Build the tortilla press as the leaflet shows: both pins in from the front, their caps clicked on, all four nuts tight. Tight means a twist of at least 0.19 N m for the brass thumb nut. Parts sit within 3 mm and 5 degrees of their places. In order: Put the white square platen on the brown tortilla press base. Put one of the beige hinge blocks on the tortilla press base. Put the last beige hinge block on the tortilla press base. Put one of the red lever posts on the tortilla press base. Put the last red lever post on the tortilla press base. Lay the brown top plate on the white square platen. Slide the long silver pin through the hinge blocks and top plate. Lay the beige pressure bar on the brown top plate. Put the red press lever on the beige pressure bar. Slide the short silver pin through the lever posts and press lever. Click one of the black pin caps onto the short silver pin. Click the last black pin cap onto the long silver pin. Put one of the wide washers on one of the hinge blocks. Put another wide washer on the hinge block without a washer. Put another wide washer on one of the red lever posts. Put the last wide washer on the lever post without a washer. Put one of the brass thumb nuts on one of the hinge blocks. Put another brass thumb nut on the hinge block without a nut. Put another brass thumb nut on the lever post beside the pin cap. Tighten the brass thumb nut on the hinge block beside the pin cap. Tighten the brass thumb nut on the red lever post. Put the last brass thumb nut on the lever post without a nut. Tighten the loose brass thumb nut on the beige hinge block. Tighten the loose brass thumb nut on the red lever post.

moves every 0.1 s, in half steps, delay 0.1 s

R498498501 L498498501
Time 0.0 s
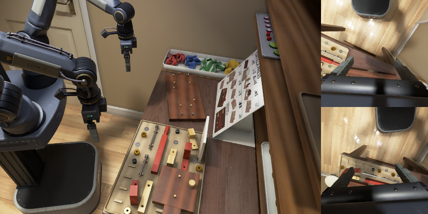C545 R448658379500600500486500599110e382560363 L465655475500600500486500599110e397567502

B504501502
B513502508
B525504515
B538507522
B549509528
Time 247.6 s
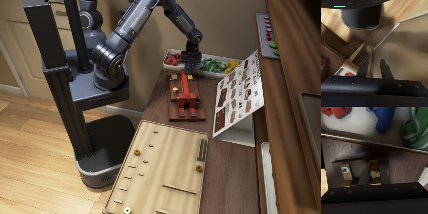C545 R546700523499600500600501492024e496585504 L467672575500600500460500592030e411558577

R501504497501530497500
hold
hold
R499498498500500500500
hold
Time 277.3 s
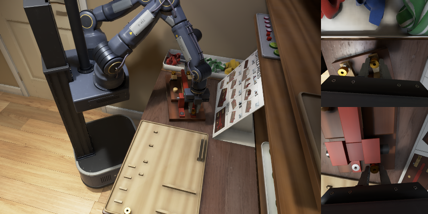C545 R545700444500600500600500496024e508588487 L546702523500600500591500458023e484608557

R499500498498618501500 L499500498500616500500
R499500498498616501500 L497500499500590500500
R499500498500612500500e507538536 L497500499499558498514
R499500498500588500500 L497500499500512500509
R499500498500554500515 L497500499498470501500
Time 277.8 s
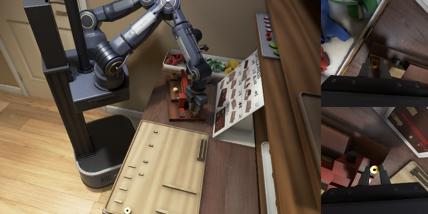C545 R545700444500600500546500411024e510597498 L546702523500600500526500403023e485611562

R499500498500508500508 L497500499498428501500
R499500498500468500500 L497498499500398500500
R499500498500426500500e499484484 L499496498500382500500
R497500499500394500500 L497496499500378500500
R498500504500378500500 L498498501500378500500
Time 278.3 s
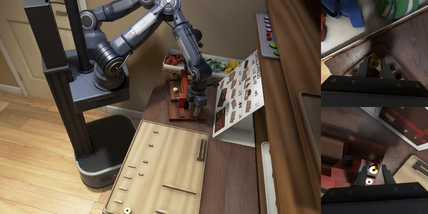C545 R545701444500600500548500412039e510597497 L546702523500600500579500439032e485609558

R497498502500376500500e495466463 L498498501500380500500
R497498502500374500500 L498498501500378500500
R497500502500376500500 L497498502500378500500
R498500501500378500500e495472456 L496498501500380500500
R497498499500378500500 L498498501500380500500
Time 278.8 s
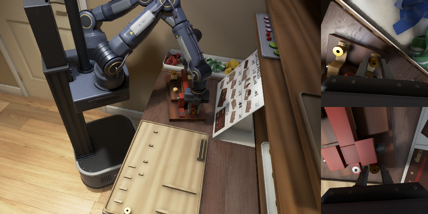C545 R545701444500600500600500504032e508588487 L546702523500600500590500543032e483605552

R498498501500378500500 L498498501500380500500
R498498501500376500500e493480452 L498498501500378500500
R498498501500378500500 L496498501498380501500
R497498502500378500500 L498498501498380501500
R497498502500378500500 L498498501500380500500
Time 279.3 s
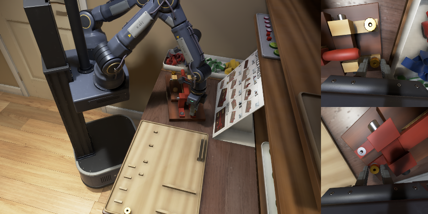C545 R545701444500600500541500591032e506581474 L546702523500600499504501600032e482603544

R498500501500378500500e495490456 L497498499500382500500
R497500499500378500500 L496498501500380500500
R497498499500378500500 L497500502500378500500
R498498501500378500500 L498500501500380500500
R498498501500378500500 L498498501500380500500
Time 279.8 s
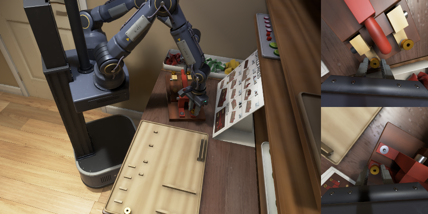C545 R545701444500600500436500577032e504578461 L546702523500600500413500549032e480603536

R498500501500376500500e496500462 L498498501500378500500
R498498501500378500500 L497498499500380500500
R498498501500378500500 L498498501500380500500
R497498499500380500500 L498498501500386500468
R497498499502376499500 L497498502500408500500
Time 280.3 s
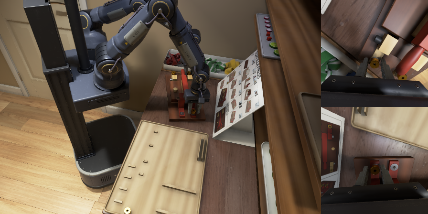C545 R545701444500600500403500477032e502577450 L546702523500600500416500447032e478604528

R497500502502382499468 L496500501500440500500
R498500501499410498500e499504479 L497498502500472500500
R498498501499442498500
R497498502500470500500
L496500501500500500500
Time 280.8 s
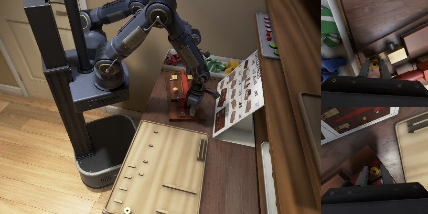C545 R545702444500600500457500410029e501578442 L546702523500600500451500413023e477605525

R496498501500498500500
hold
hold
hold
R497498502500520500500 L497498502500518500500
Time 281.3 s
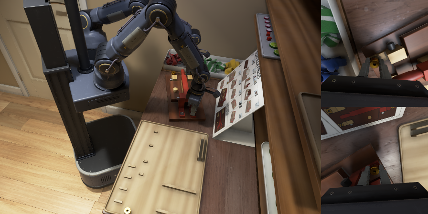C545 R545702444500600500462500408024e500578441 L546702523500600500451500413023e477605525

R497498502500544500500 L496498501500542500500
R497498502500578500500 L497498502500576500500
R497498502500604500500 L497500502500602500500
R497498502500618500500e510500541 L498500501499616498500
R497498502500624500500 L498500501499622498500
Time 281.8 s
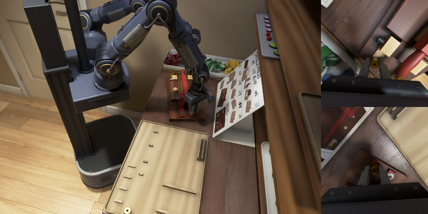C545 R545702444500600500416500446024e501578445 L546702523500600500410500455023e478604529

R497498502500624500500 L498500501499622498500
R499498503502624499500 L498500501499622498500
R499498503502624499500e512504547 L499500503499622498500
R499498503500624500500 L499500503499622498500
R501498502500622500500 L501500502499620498500
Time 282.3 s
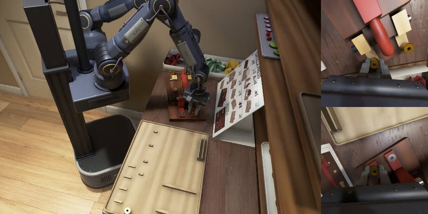C545 R545702444500600500415500553024e503577456 L546702523500600500420500560023e480603537

R501498502500622500500 L501500502499618498500
R501500502500624500500 L503500501499622498500
R503500501499622498500e511516553 L503500501499620498500
R503498501499622498500 L503500501499620498500
R503498501499624498500 L502500499499622498500
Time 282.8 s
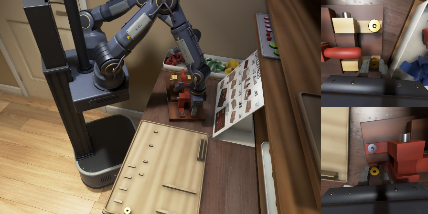C545 R545702444500600500510500600024e506580469 L545702523500600500516500599023e482604545

R502498499499624498500 L502498499499620498500
R502498499499624498500e513528556 L502498499499622498500
R502500499500624500500 L502498499499622498500
R502500499500624500500 L501498497499622498500
R501500497499622498500 L501498497497620499500
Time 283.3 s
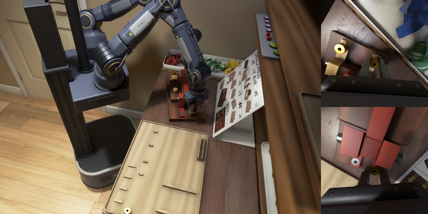C545 R545702444500600501594500535024e508585482 L546702524500600500595500531023e483606552

R501500497497622499500e510538551 L501498497497620499500
R501498497498622501500 L501498497499620498500
R499498496500624500500e509542547 L499498498499622498500
R498498497500622500500 L498498497499620498500
R498498497498618501500 L498498497499616498500
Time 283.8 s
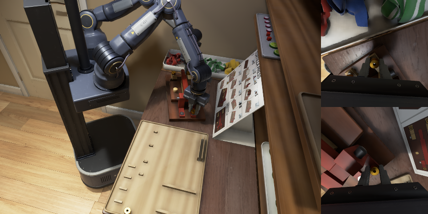C545 R545702444500600501573500432024e510594494 L546702523500600500572500430023e485609559

R498498497498592501500 L496498498499588498500
R496498498498560501515 L497498499500558500514
R497498499498512501509 L497498499498512501509
R497498499500470500500e501500497 L497498499497470499500
R497498499500426500500 L497498499500428500500
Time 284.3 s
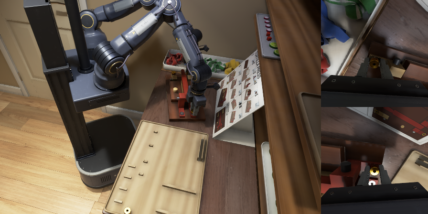C545 R545702444500600500530500405032e511599499 L546702523500600500529500404036e485612562

R497500499500394500500 L497500499500398500500
R497498499498380501500 L498498501500382500500
R497498499500376500500e495470467 L497498502500378500500
R498498501500378500500 L498498501500380500500
R498498501500378500500 L498498501500382500500
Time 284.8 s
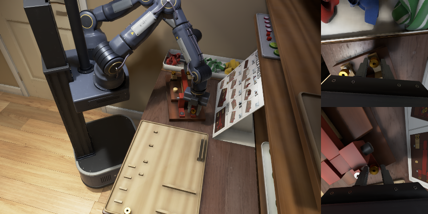C545 R545702444500600500596500471033e510592492 L546702523500600500595500468032e484608557

R498498501500376500500 L498498501500380500500
R497498499500378500500e494472454 L497498499500380500500
R497498502500378500500 L497498499498380501500
R497496502500378500500 L498498501498380501500
R498496501500378500500e493480452 L497498502500378500500
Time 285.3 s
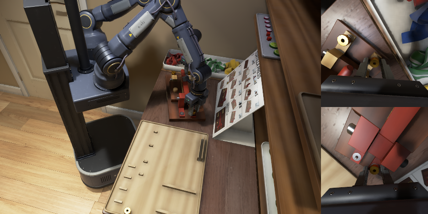C545 R545702444500600500568500573033e508584480 L546702523500600499572500569032e483605551

R498498501500378500500 L497498502500380500500
R498498501500376500500 L498498501500378500500
R496496501500376500500e493486452 L498498501500378500500
R497498499500378500500 L498498501500378500500
R497498502500376500500 L497498502498378501500
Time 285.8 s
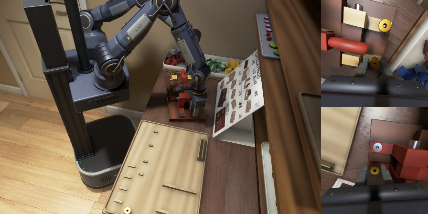C545 R545702444500600500466500594033e505579466 L546702523500600500472500596032e481603543

R498498501500376500500 L497500499498378501500
R498498501500376500500e494496458 L497500499500378500500
R498498501500380500500 L497498499500382500500
R498498501500376500500 L497498502500378500500
R497498499502378499500 L497498502500382500500
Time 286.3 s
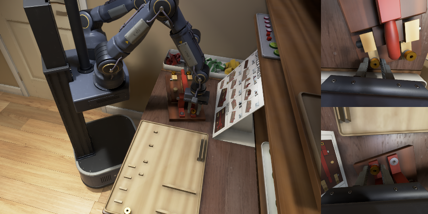C545 R545702444500600500401500510033e503578454 L546702523500600499402500519032e480603535

R497498499502376499500e494502461 L498498501500378500500
R498498501500378500500 L498498501500378500500
R498498504500384500468 L498498501500386500468
R498498501500408500500 L498498501500410500500
R497498499499436498500 L497500499500440500500
